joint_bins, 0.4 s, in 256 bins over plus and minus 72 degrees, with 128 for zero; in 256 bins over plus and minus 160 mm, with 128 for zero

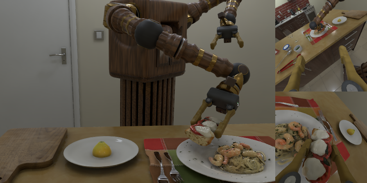R joints 80 31 74 66 51 103 121, 554 -405 74, -4 -79 -61, -98 -8 17, 56. L joints 140 47 31 141 -26 10 123, 383 69 275, 37 -79 -49, -92 -37 -9, 100. Torso joints 529. Camera 909 -1105 339, -64 74 -21, 75 66 0

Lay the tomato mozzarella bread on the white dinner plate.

124 125 127 121 127 123 128 140 128 128 128 128 128 128 128 255 128
